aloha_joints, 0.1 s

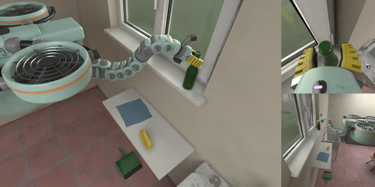R joints 43 27 -2 17 8 -29 -5, 741 -374 1521, 76 -44 -48, -50 -86 0, 58. Torso joints 911. Camera 113 -753 1961, 42 56 -71, 81 -59 2
[0.742, 0.480, -0.027, 0.290, 0.138, -0.511, -0.094, 0.66, 0.911]

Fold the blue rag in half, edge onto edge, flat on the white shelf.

[0.759, 0.464, -0.026, 0.345, 0.162, -0.568, -0.082, 0.28, 0.911]
